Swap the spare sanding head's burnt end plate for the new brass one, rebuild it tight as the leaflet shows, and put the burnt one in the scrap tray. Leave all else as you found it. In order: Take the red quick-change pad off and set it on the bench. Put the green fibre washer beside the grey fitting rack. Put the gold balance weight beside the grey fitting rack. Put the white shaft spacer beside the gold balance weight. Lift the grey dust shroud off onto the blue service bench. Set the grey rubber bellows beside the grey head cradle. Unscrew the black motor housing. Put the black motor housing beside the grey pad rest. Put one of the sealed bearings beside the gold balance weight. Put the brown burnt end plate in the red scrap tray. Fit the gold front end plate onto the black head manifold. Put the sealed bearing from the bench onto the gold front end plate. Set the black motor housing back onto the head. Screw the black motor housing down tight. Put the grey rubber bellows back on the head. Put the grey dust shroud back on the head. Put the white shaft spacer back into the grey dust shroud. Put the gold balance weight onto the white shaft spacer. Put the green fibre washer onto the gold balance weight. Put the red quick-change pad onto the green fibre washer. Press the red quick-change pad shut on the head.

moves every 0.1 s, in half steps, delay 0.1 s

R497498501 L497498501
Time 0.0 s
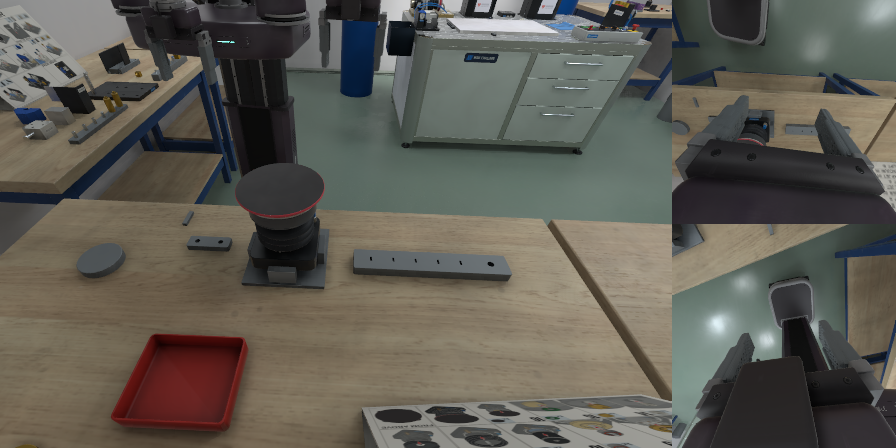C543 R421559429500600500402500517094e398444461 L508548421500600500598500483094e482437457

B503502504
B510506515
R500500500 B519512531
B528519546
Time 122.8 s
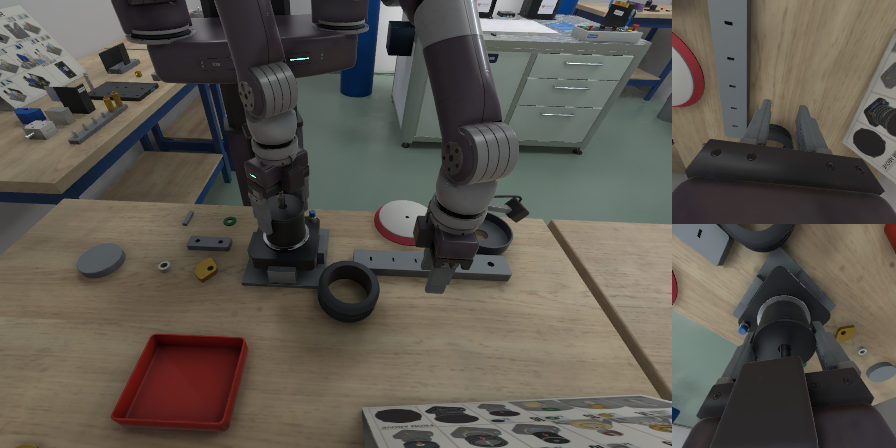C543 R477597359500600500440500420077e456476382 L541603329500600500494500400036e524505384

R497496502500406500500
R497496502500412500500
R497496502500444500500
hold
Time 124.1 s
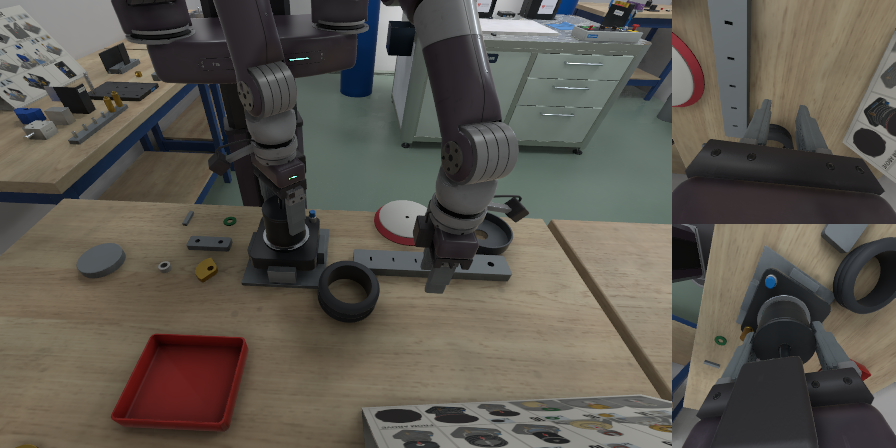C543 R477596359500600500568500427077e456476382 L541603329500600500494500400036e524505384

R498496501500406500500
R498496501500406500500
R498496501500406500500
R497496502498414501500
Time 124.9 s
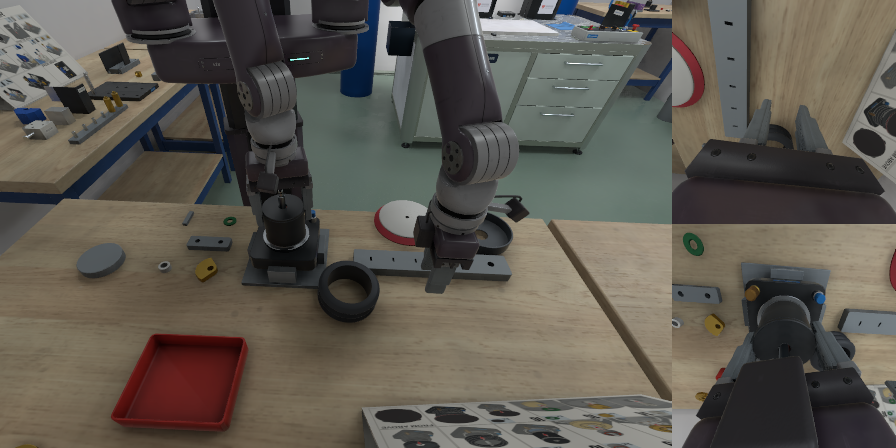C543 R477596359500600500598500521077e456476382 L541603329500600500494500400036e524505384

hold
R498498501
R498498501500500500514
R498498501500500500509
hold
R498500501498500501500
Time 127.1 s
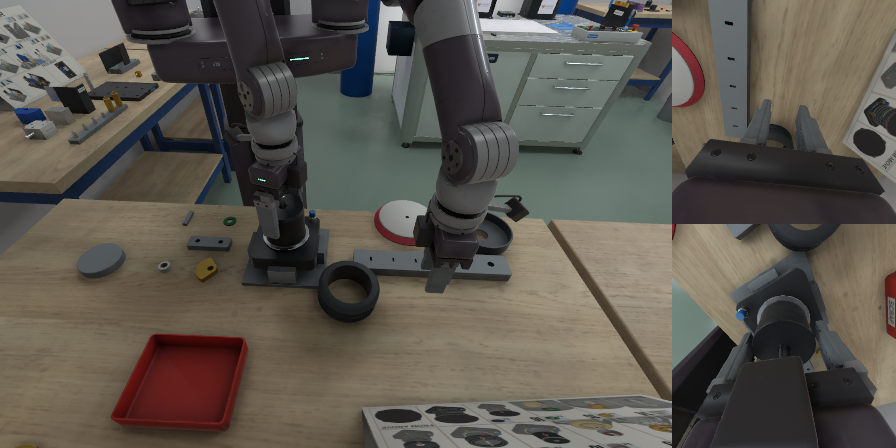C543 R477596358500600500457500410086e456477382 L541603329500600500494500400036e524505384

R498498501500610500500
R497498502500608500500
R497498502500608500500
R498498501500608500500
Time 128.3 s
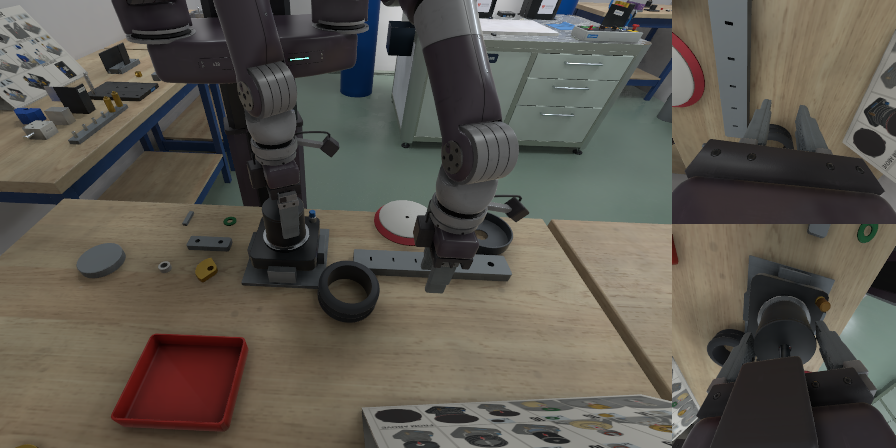C543 R477597359500600500472500596086e456476382 L541603329500600500494500400036e524505384

R498498501500602500500
R500498503500566500500
hold
R498498501
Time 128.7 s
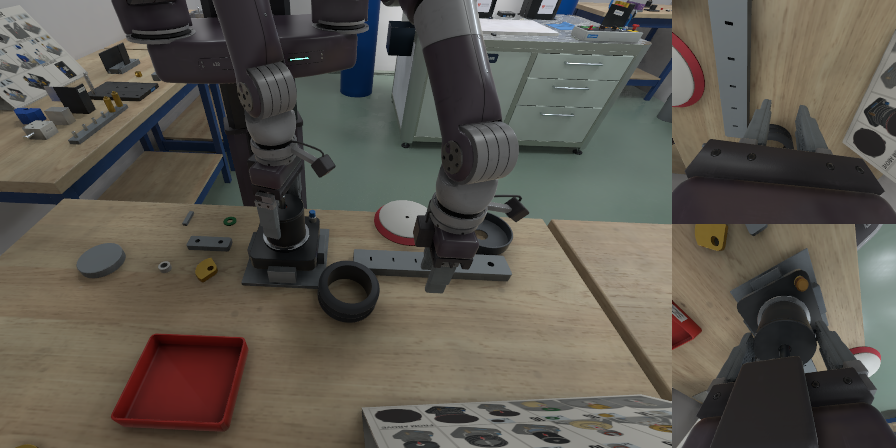C543 R477597359500600501531499595086e456477382 L541603329500600500494500400036e524505384

R498498501498498501460
R498498501500500500460
R498498501500500500460
R498498501499500498490
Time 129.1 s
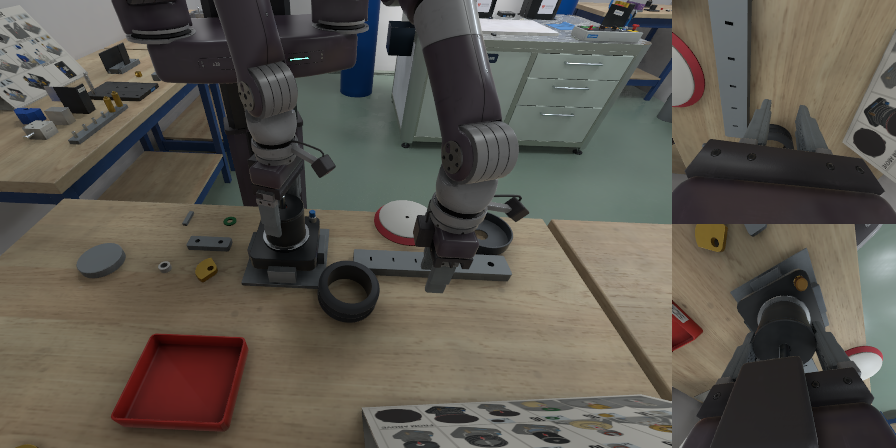C543 R477596359500600500531500595077e456477382 L541602329500600500494500400036e524505384

R498498501499500498490
R498498501500500500490
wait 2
R498498501500460500500
R498498501500422500500
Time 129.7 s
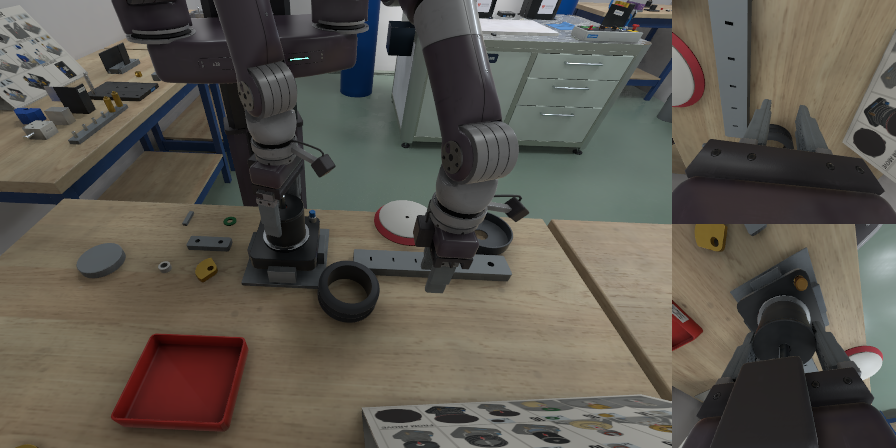C543 R477596359500600500531500595078e456477382 L541602329500600500494500400036e524505384

R498496501500408500500
R498496501500408500500
R498496501500406500500
R498496501500406500500
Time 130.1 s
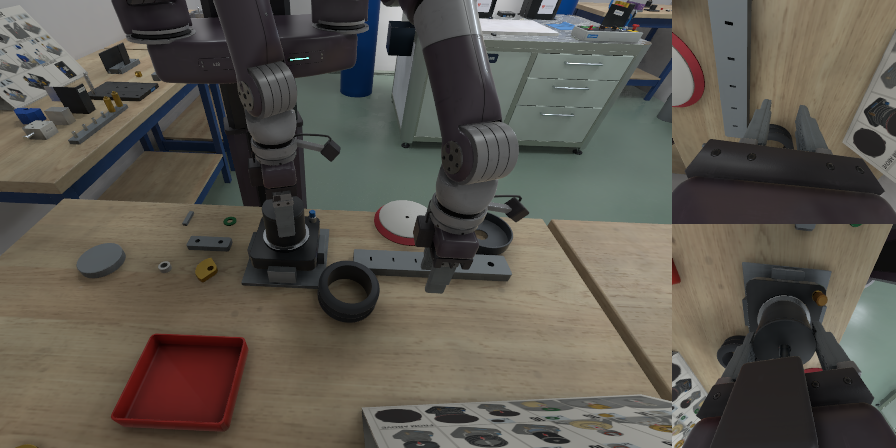C543 R477596359500600500469500595077e456476382 L541603329500600500494500400036e524505384

R498494501500406500500
R500494503500406500500
R500494503500406500500
R500492503500412500500
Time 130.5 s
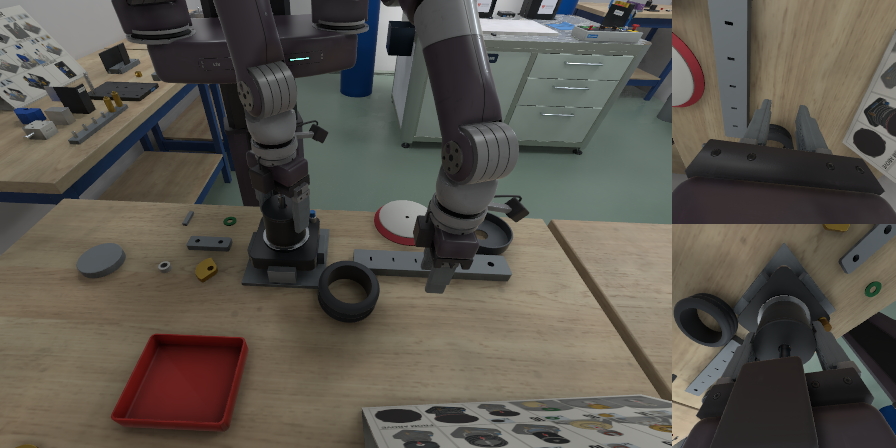C543 R477596359500600500415500553077e456476382 L541603329500600500494500400036e524505384

R500492503500444500500
hold
hold
hold
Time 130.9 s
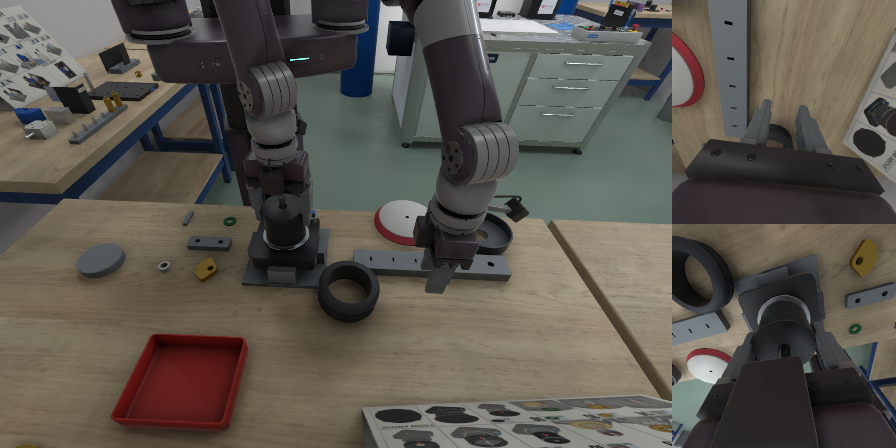C543 R477596359500600500401500513077e456476382 L541603329500600500494500400036e524505384

hold
R498494501500462500500
R498494501500422500500
R498494501500406500500
R498494501500406500500
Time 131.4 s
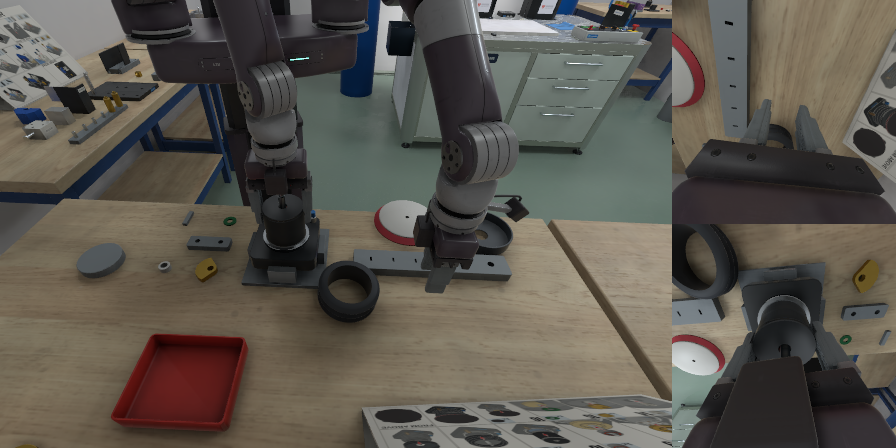C543 R477596359500600500401500486077e456476382 L541602329500600500494500400036e524505384

R498494501500408500500
R498494501500406500500
R498494501500406500500
R498494501500406500500
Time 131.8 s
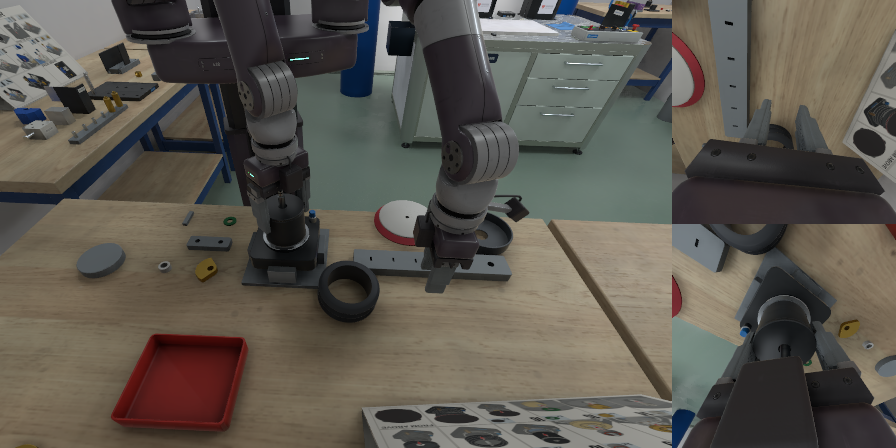C543 R477596359500600500433500425077e456476382 L541603329500600500494500400036e524505384

R498494501500406500500
R498494501500412500500
R498494501500446500500
R498494501500480500500
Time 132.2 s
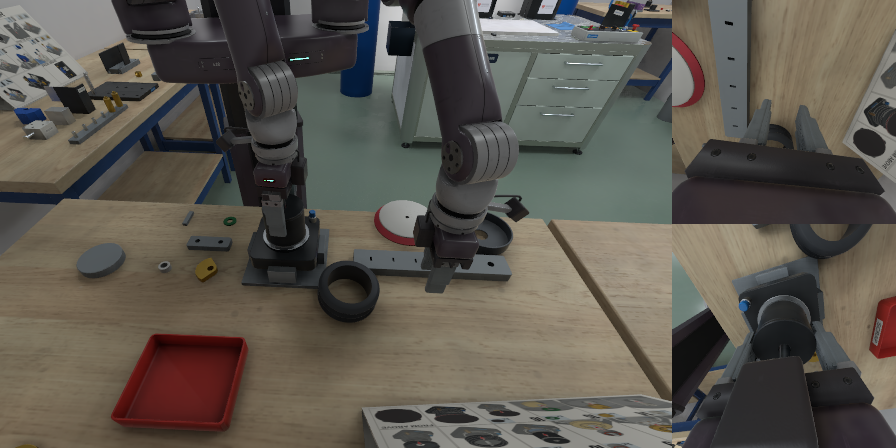C543 R477596359500600500495500400077e456476382 L541603329500600500494500400036e524505384

hold
hold
hold
R498494501500462500500
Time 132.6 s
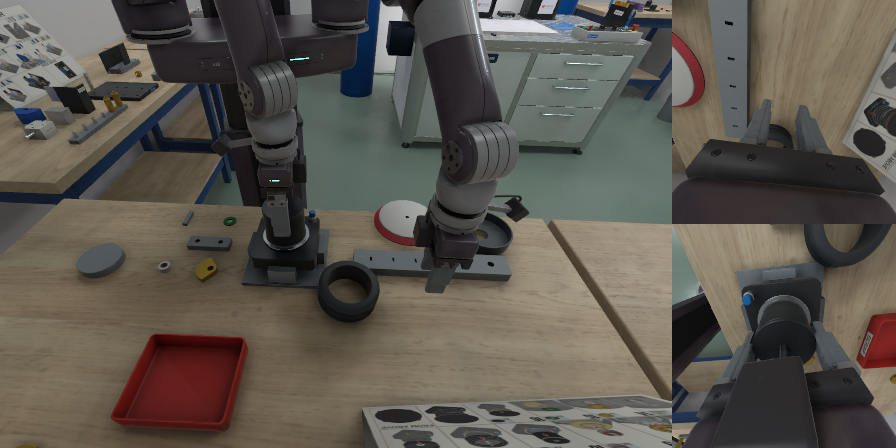C543 R477596359500600500504500400077e456476382 L541603329500600500494500400036e524505384

R498494501500424500500
R498494501500408500500
R498494501500406500500
R498494501500406500500
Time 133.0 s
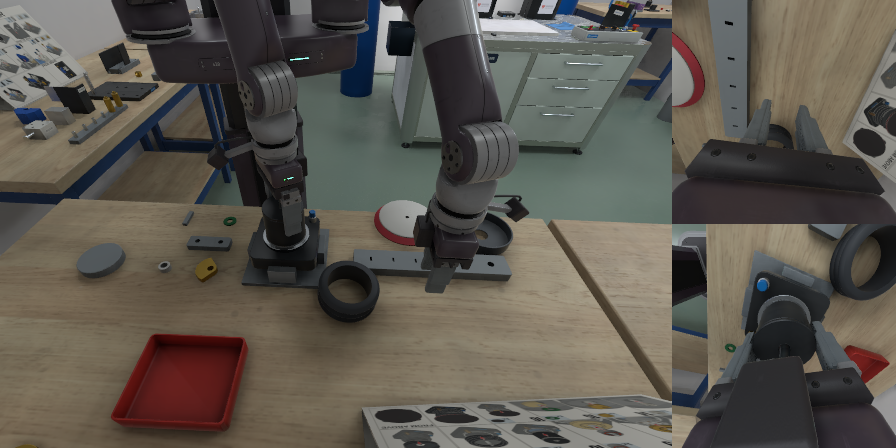C543 R477596359500600500547500412077e456476382 L541603329500600500494500400036e524505384

R498494501500406500500
R500494503500406500500
R500494503500406500500
R498494501500408500500
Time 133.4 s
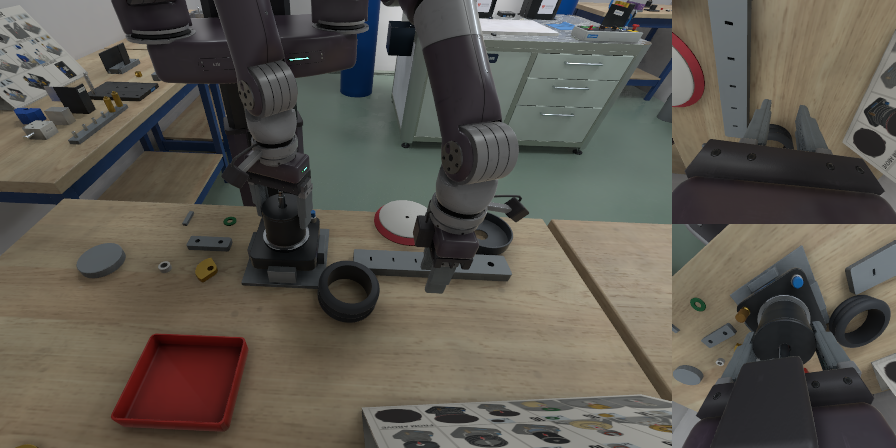C543 R477596359500600500596500471077e456476382 L541603329500600500494500400036e524505384

R498494501500414500500
R498494501500446500500
R498494501500480500500
R498494501500496500500
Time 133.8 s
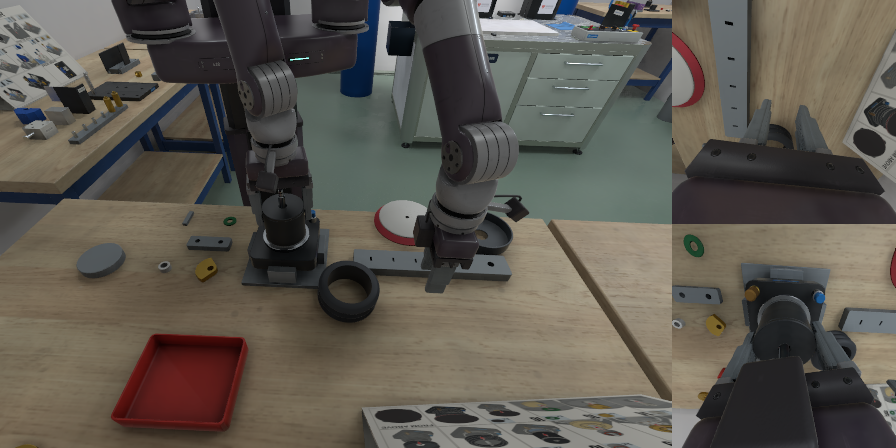C543 R477596359500600500598500521077e456476382 L541603329500600500494500400036e524505384

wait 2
R498496501
R498498501500500500514
R498498501500500500509
hold
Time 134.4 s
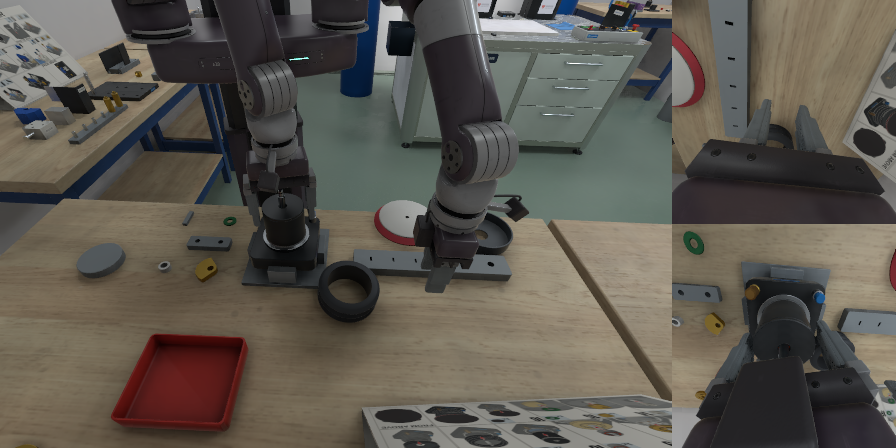C543 R477596358500600500598500521092e456476382 L541602329500600500494500400036e524505384

hold
hold
hold
R498498501500544500500
R498498501500590500500
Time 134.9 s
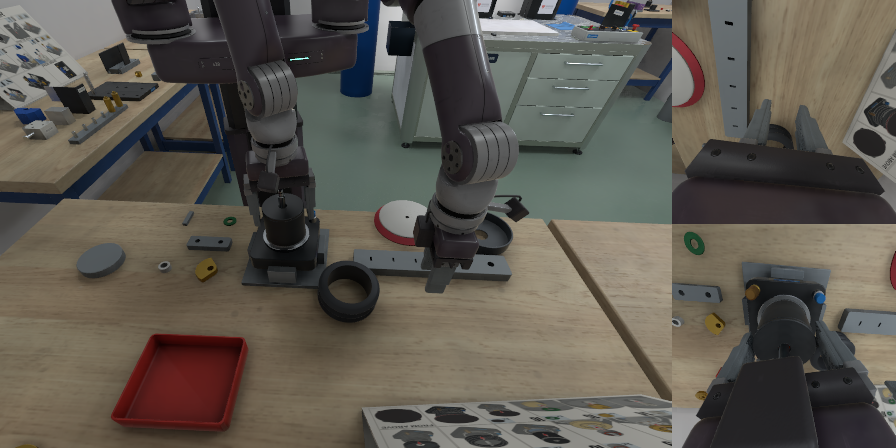C543 R477596358500600500598500518086e456476382 L541603329500600500494500400036e524505384

R498500501500608500500
R497500502500608500500
R498498504500610500500
R500496503500610500500
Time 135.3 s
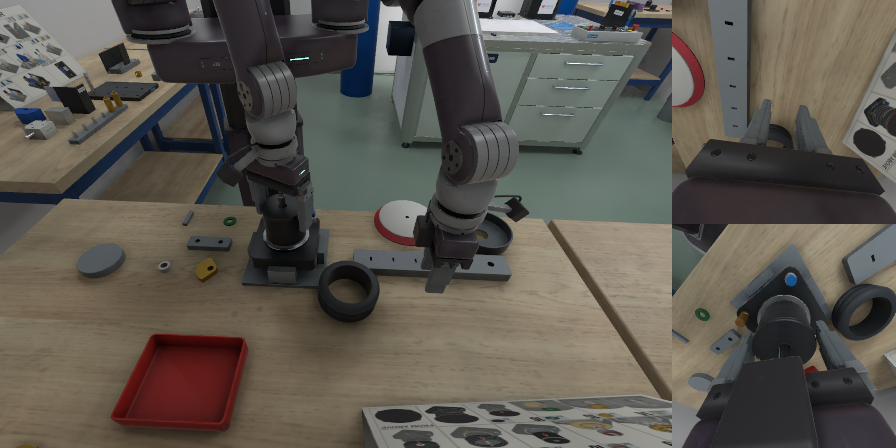C543 R477596358500600500582500443086e456476382 L541603329500600500494500400036e524505384

R498496501500608500500
R497498500500608500500
R498498501500608500500
R498498501500608500500
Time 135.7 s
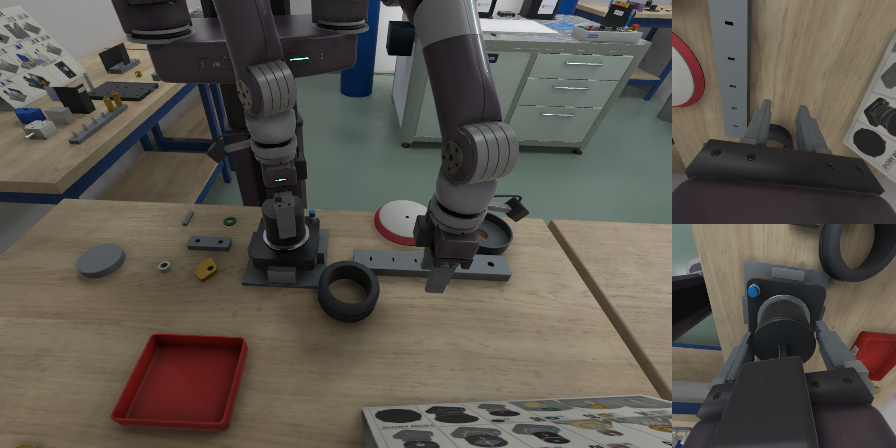C543 R477596358500600500526500403086e456476382 L541603329500600500494500400036e524505384

R498498504500608500500
R498498504500608500500
R497498502500610500500
R497498502500608500500
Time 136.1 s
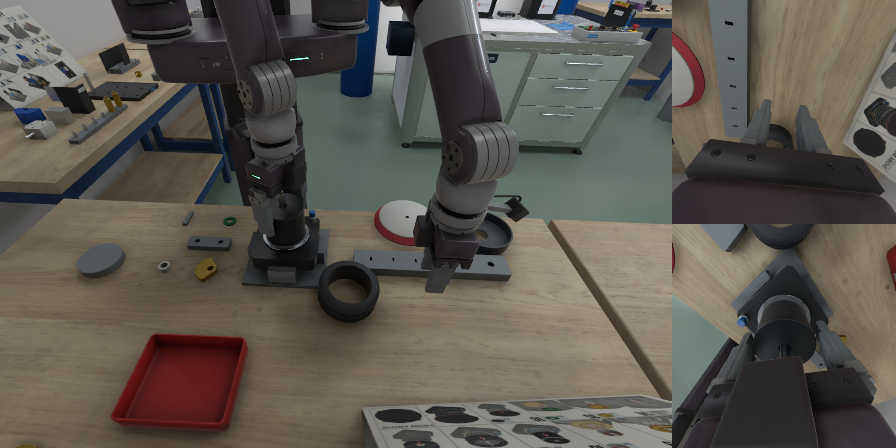C543 R477596359500600500440500420086e456476382 L541603329500600500494500400036e524505384

R498498501500608500500
R500498503500608500500
R500500503500610500500
R498500501500610500500
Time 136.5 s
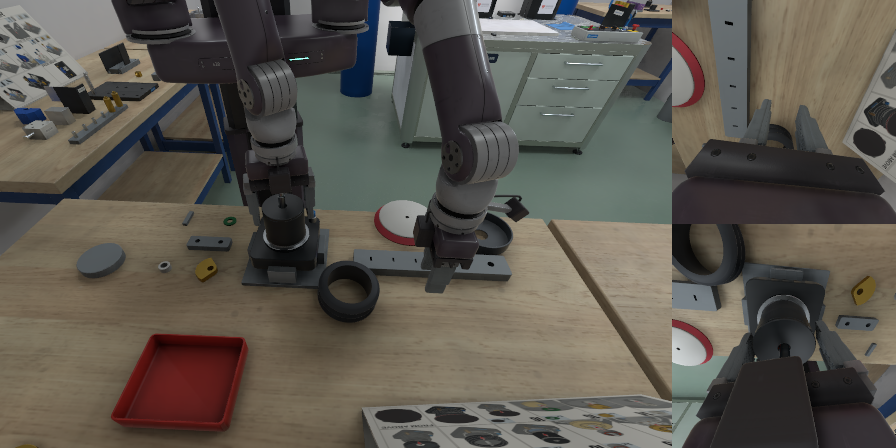C543 R477596359500600500401500488086e456476382 L541603329500600500494500400036e524505384

R498498501500608500500
R498498501499608498500
R500498500499608498500
R498498501500608500500
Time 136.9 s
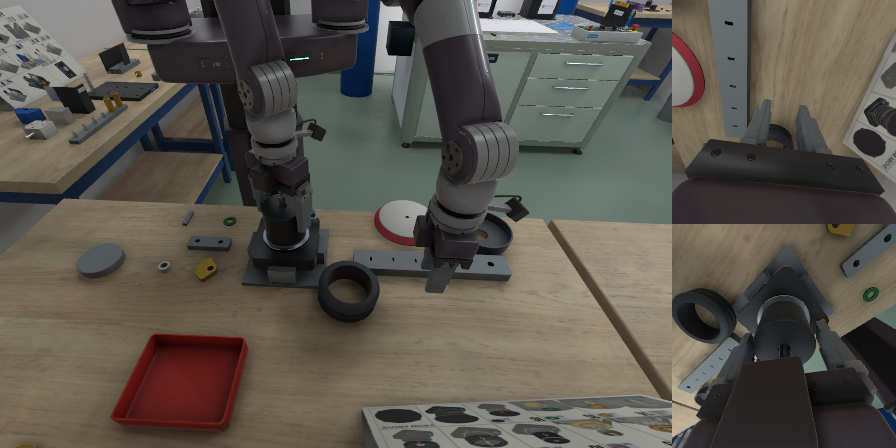C543 R477596359500600500423500563086e456476382 L541603329500600500494500400036e524505384

R500498503500610500500
R500498503500608500500
R498498501500608500500
R498500501500602500500
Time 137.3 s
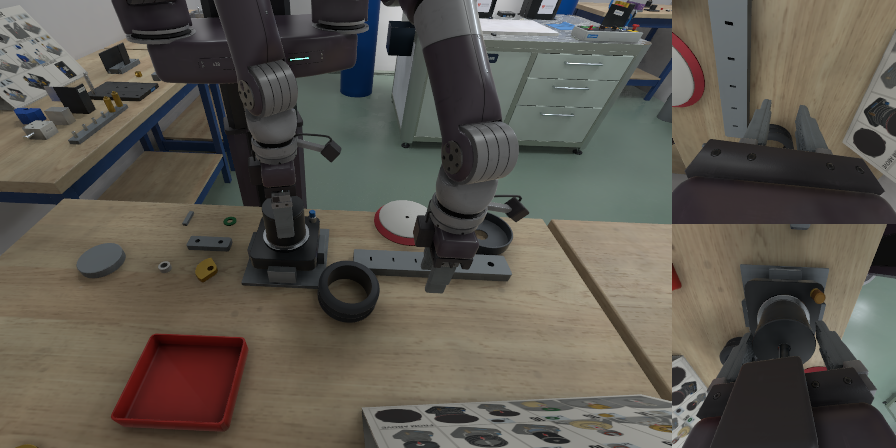C543 R477596359500600500492499600086e456476382 L541603329500600500494500400036e524505384

R498500501499564498500
R498498501499524498500
hold
R498498501500498500460
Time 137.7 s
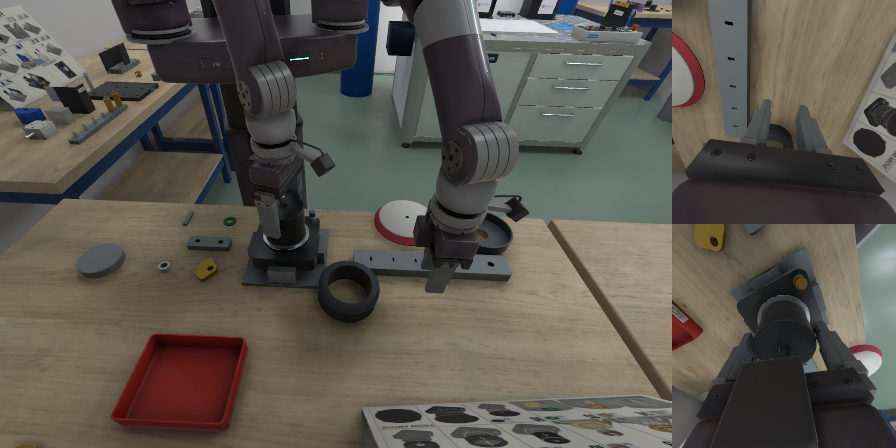C543 R477596359501600500531500595086e456476382 L541603329500600500494500400036e524505384

R498500501498498501460
R498500501500500500490
R498500501500500500490
R498500501500498500490
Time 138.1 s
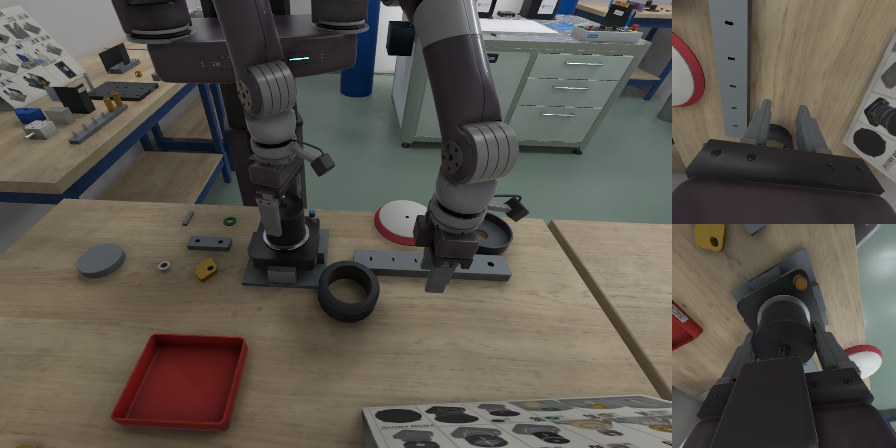C543 R477596359500600500531500595077e456476382 L541602329500600500494500400036e524505384

hold
hold
hold
R498498501500462500500
R498498501500422500500
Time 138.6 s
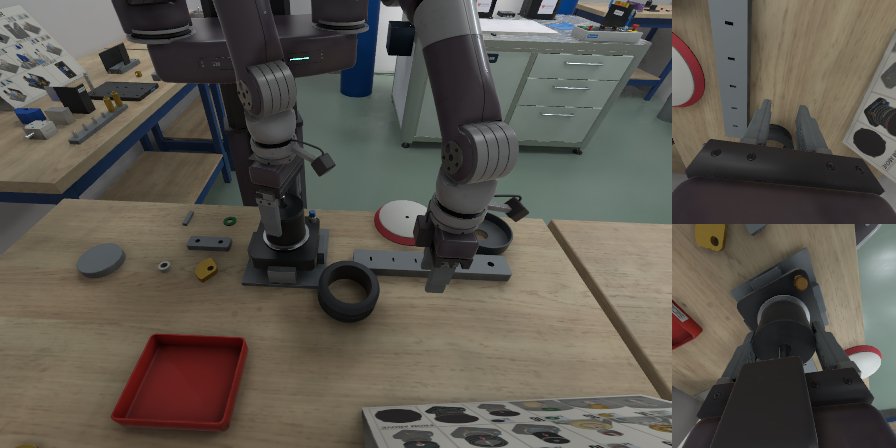C543 R477596359500600500530500595078e456476382 L541602329500600500494500400036e524505384

R498496501500408500500
R498496501500406500500
R498494501500406500500
R498494501500406500500
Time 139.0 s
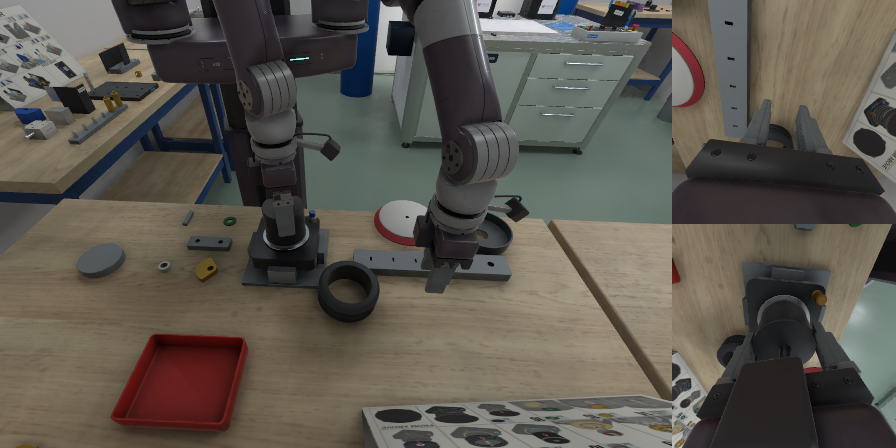C543 R477596359500600500469500595078e456476382 L541603329500600500494500400036e524505384

R500494500500406500500
R500494500500406500500
R498492501500408500500
R498492501500414500500
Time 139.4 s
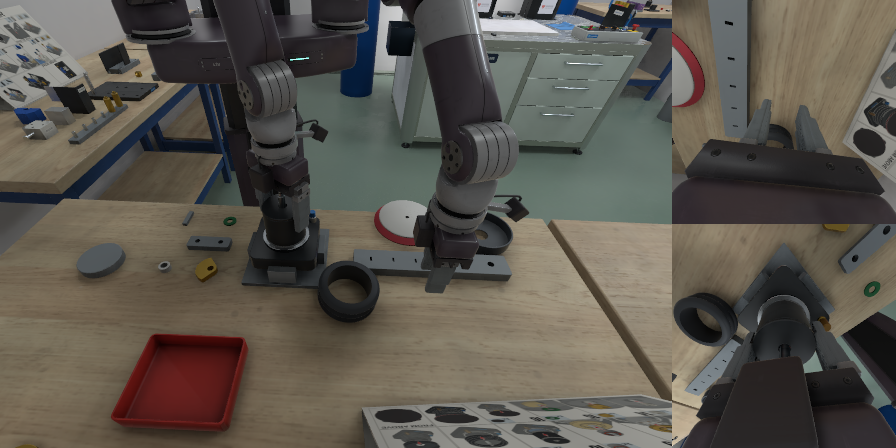C543 R477596359500600500415500553078e456476382 L541602329500600500494500400036e524505384

R498492501500444500500
hold
hold
hold
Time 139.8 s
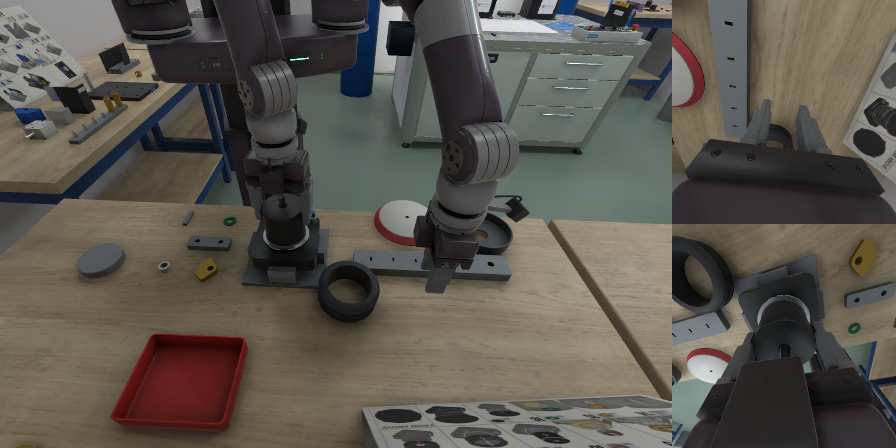C543 R477596359500600500401500513078e456476382 L541603329500600500494500400036e524505384

hold
R498492501500462500500
R498492501500422500500
R498492501499406498500
R498492501499408498500
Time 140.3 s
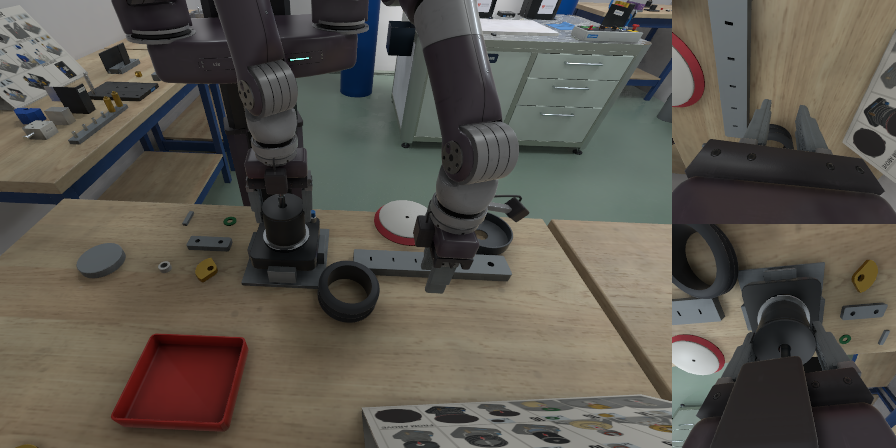C543 R477596359500600500401500485078e456476382 L541603329500600500494500400036e524505384

R498492501500408500500
R498492501500406500500
R498492501500406500500
R498492501500406500500
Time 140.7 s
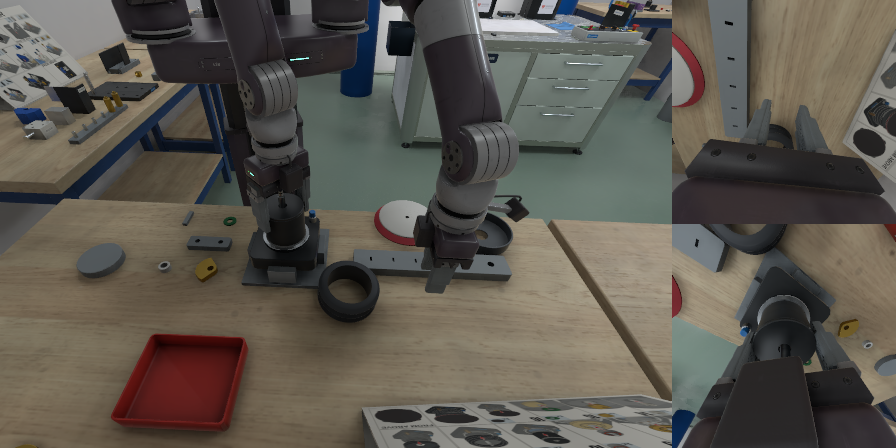C543 R477596359500600500427500432078e456476382 L541603329500600500494500400036e524505384

R498492501500406500500
R498492501500412500500
R500492503500444500500
hold
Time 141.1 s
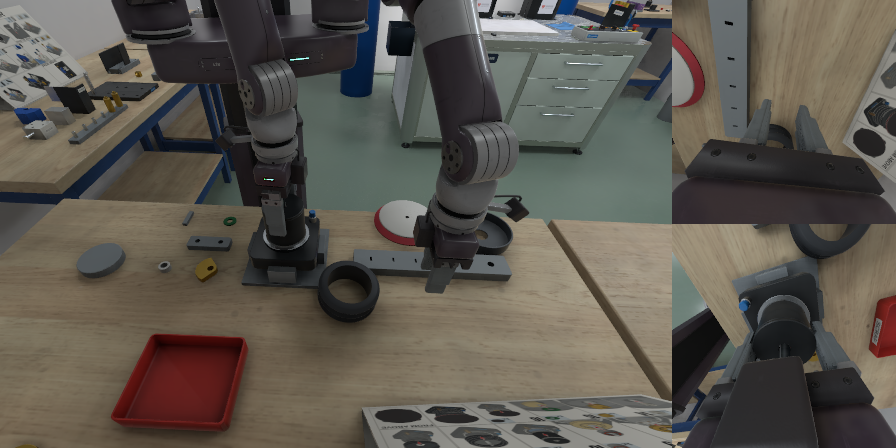C543 R477596359500600500495500400078e456476383 L541603329500600500494500400036e524505384

hold
hold
hold
R498492501500462500500
R498492501500422500500
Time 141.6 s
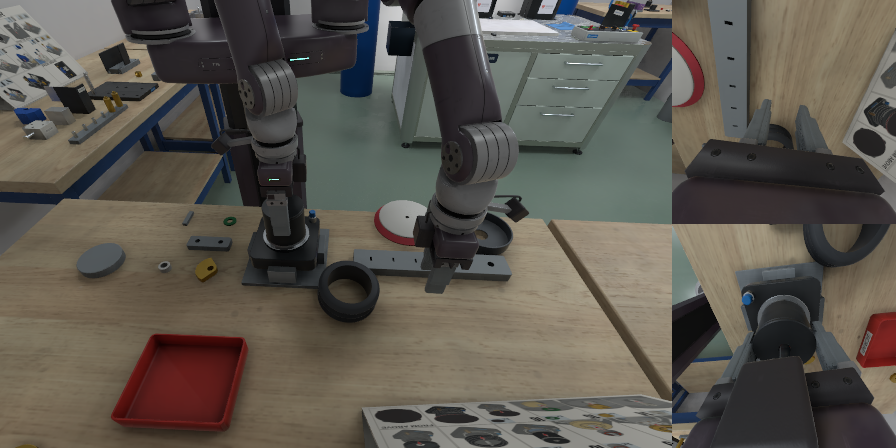C543 R477596359500600500504500400078e456476383 L541603329500600500494500400036e524505384

R498492501500408500500
R498492501500406500500
R498492501500406500500
R498492501500406500500
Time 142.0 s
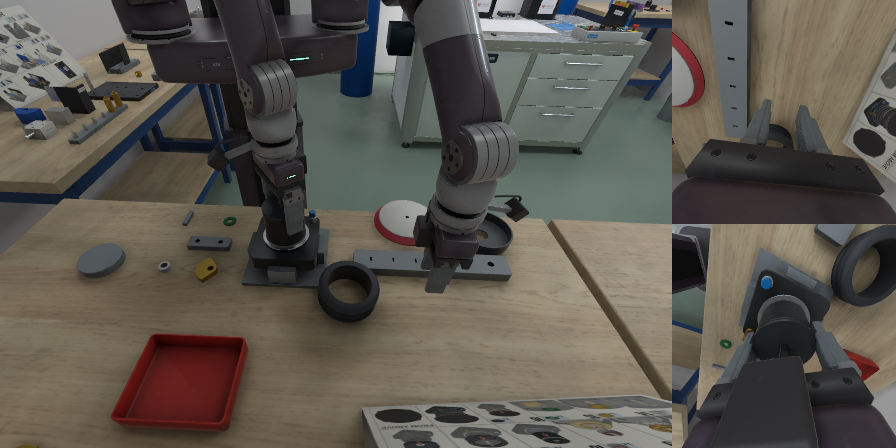C543 R477596359500600500562500421078e456476382 L541603329500600500494500400036e524505384

R497494502500408500500
R497494502500408500500
R497492502500406500500
R497492502500412500500
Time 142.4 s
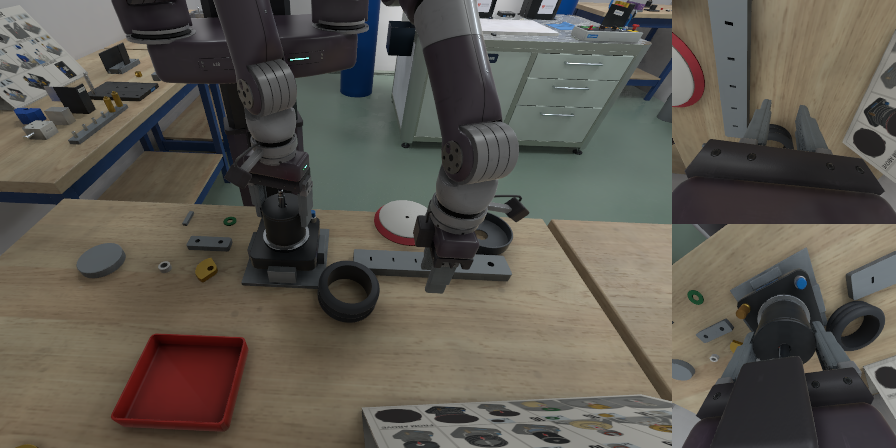C543 R477596359500600500598500479078e456476382 L541603329500600500494500400036e524505384

R497492502500444500500
hold
hold
R500498503500500500500
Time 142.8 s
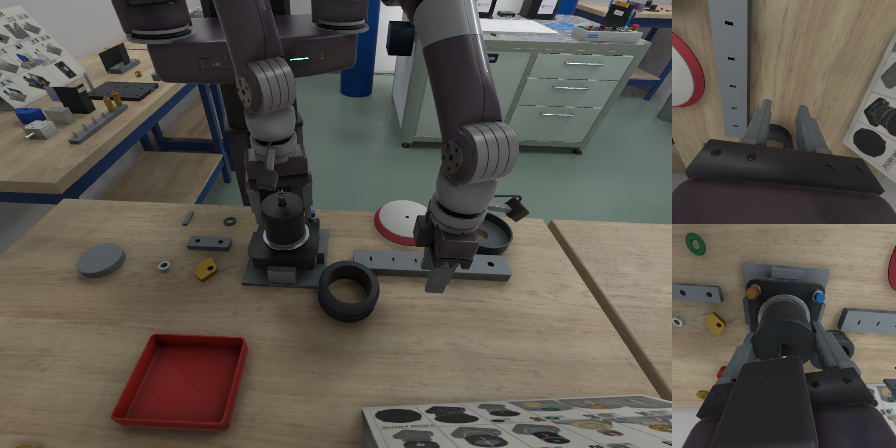C543 R477595359500600500598500521078e455475383 L541603329500600500494500400036e524505384

hold
hold
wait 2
R498494501
R498492501
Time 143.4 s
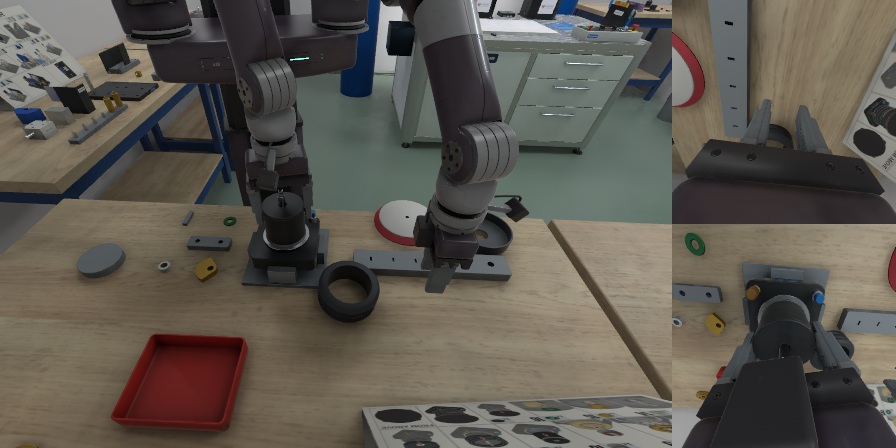C543 R477595359500600500598500521078e455476383 L541603329500600500494500400036e524505384

R498492501
R497492502
R498492501
R498492501
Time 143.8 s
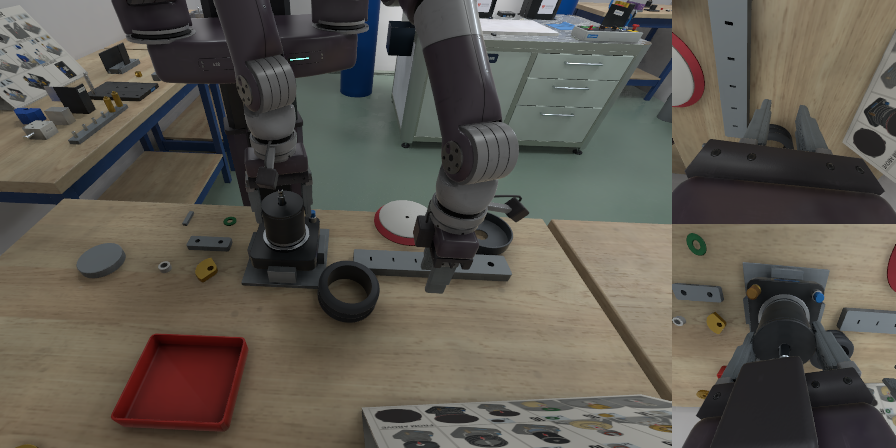C543 R477594359500600500598500521078e455475383 L541603329500600500494500400036e524505384

hold
hold
R498494501
hold
hold
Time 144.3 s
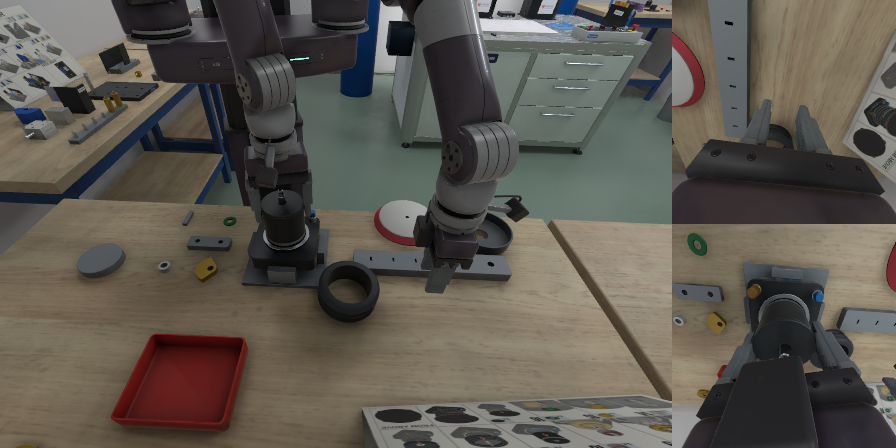C543 R477594359500600500598500521078e455475383 L541603329500600500494500400036e524505384

hold
R500492503
R500488503
R500486503
R500486503
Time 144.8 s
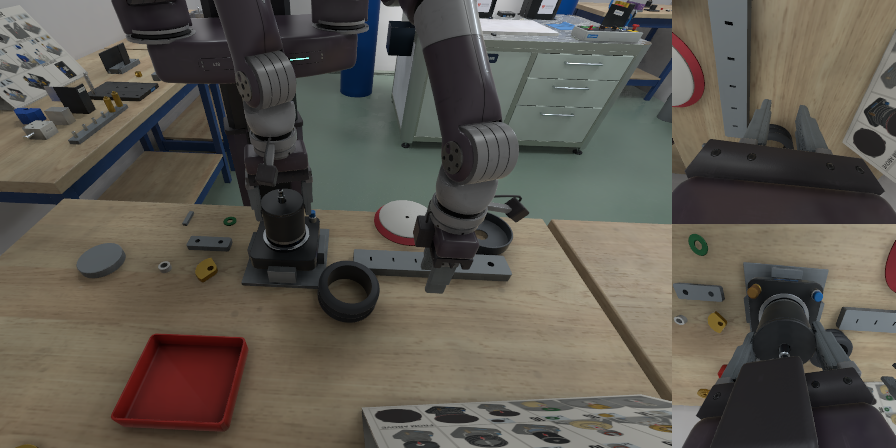C543 R477593359500600500598500521078e455474383 L541603329500600500494500400036e524505384

R500484503
R498484501
R498484501
R498484501
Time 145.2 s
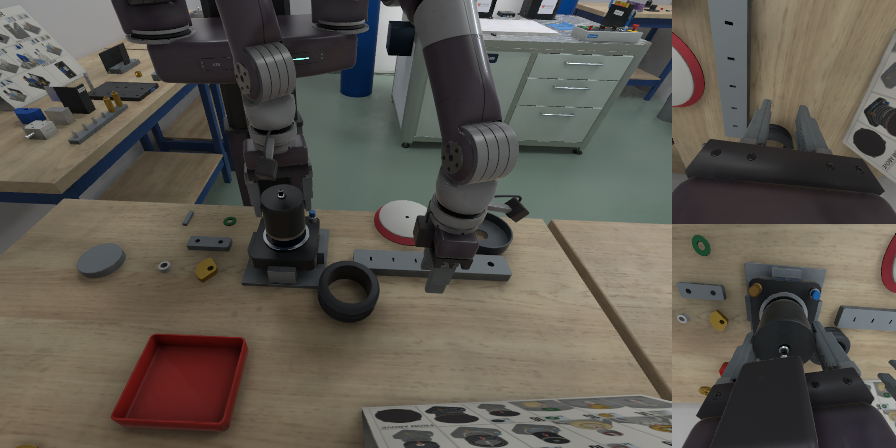C543 R477591359500600500598500521078e454472384 L541603329500600500494500400036e524505384

R498484501
R498486501
R498486501
R500486503
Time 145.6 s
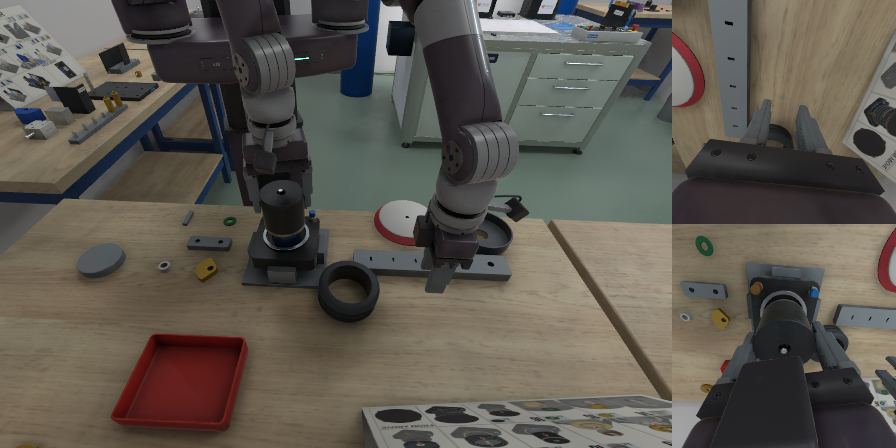C543 R477588359500600500598500521078e454470385 L541603329500600500494500400036e524505384

R500484503
R498484501
R498484501
R498484501
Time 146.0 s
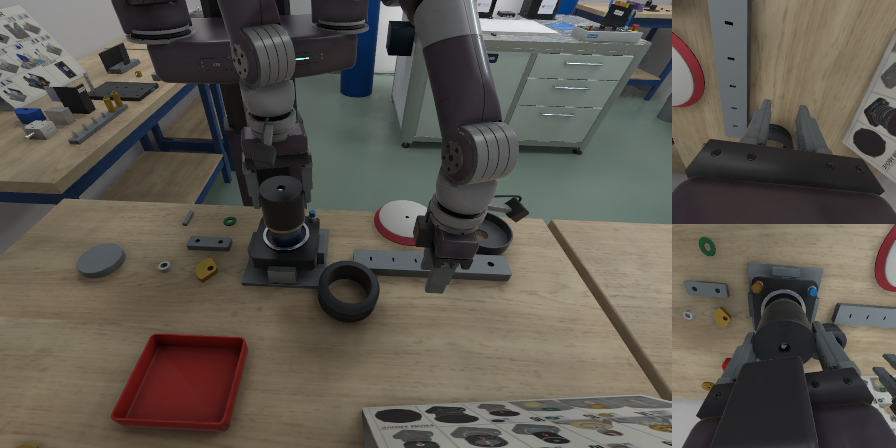C543 R477586359500600500598500521078e453468386 L541603329500600500494500400036e524505384

R500484503
R498484504
R498484504
R498484504
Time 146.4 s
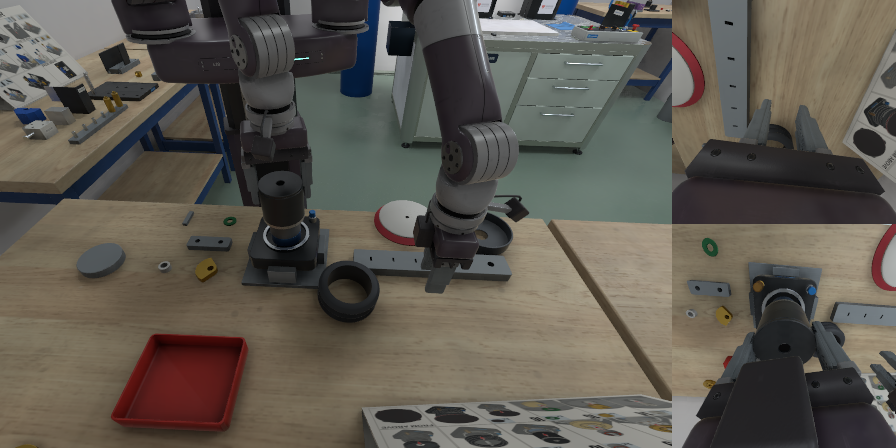C543 R477583359500600500598500521078e452466386 L541603329500600500494500400036e524505384

R498484501
R498484501
R498484501
R498484501
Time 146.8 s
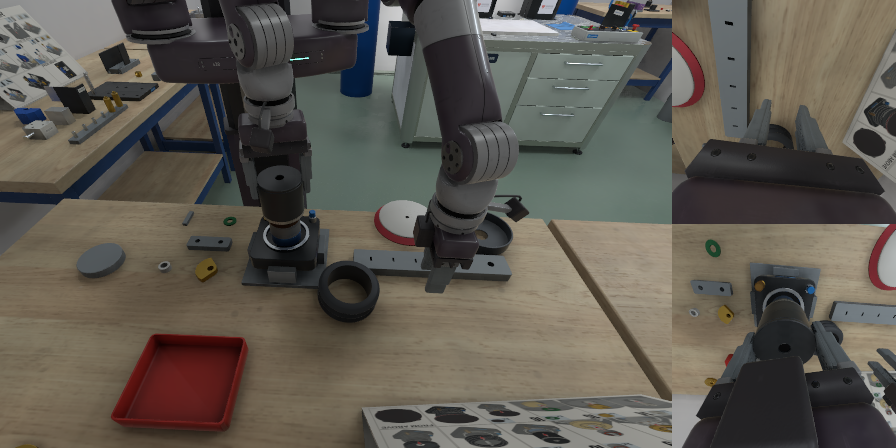C543 R477581359500600500598500521078e451465387 L541603329500600500494500400036e524505384

R498484501
R498484501
R498484501
R497484500
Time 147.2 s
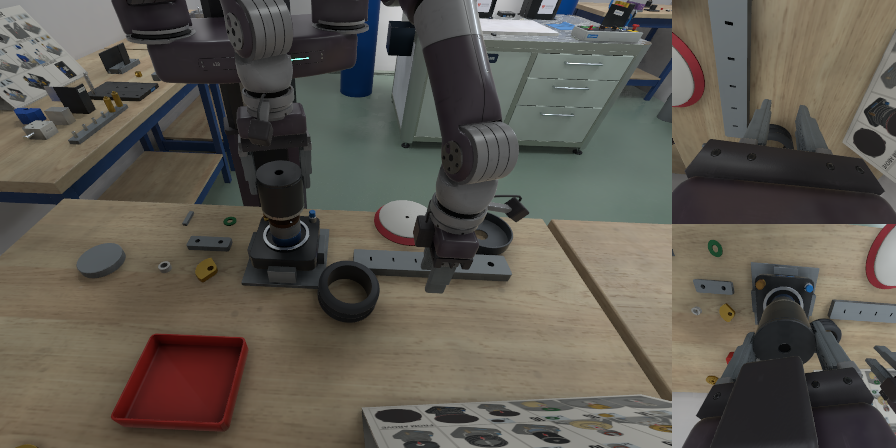C543 R477578359500600500598500521078e450463388 L541603329500600500494500400036e524505384

R498484501
R498486501
R500486503
R498484504
